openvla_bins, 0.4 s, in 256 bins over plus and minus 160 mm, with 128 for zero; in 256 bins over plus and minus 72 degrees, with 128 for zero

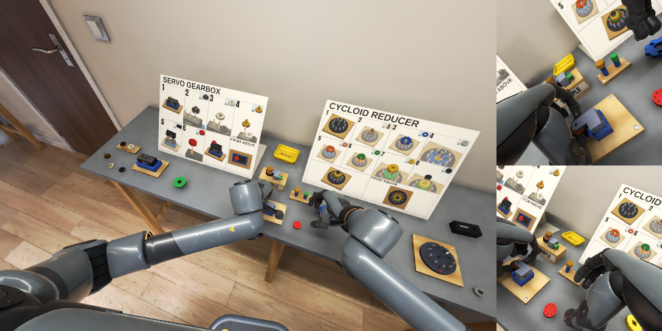R 193 139 635, -30 52 80, 19 -79 58, 45, tips 16 16 123, 26 77 125, 6 77 125, -13 40 67. L 48 128 731, 1 64 77, -36 72 -60, 13, tips 17 -25 108, 26 -65 108, 6 -45 63, -14 -43 57. Base. Camera 671, 0 -64 -77

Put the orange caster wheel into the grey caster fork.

128 128 128 128 128 128 119 128 128 128 128 128 128 128 128 128 128 128 128 128 128 128 128 128 128 39 127 135 130 129 121 131 128 128 128 128 128 128 128 128 128
